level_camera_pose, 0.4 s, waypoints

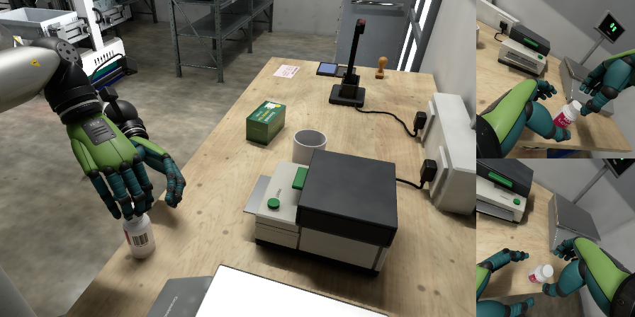R -181 361 399, 0 100 0, 71 0 -71, 66, tips 15 7 124, 21 87 125, 4 88 125, -12 89 122, -27 87 110. L -178 413 448, -8 38 -92, -100 0 9, 83, tips 15 3 124, 21 -95 125, 4 -95 125, -12 -96 121, -28 -97 106. Camera 502, -1 59 81, 100 1 0
R455590350500600500571500429066t500500500i500500500m500500500r500500500l500500500 L456603362492538408400500509083t500500500i500500500m500500500r500500500l500500500

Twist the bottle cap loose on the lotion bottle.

R455597350500600500571500429053t500507500i500492500m500493500r500490500l499494500 L455608354492538408400500509075t500496500i500504500m500503500r500504500l501504502
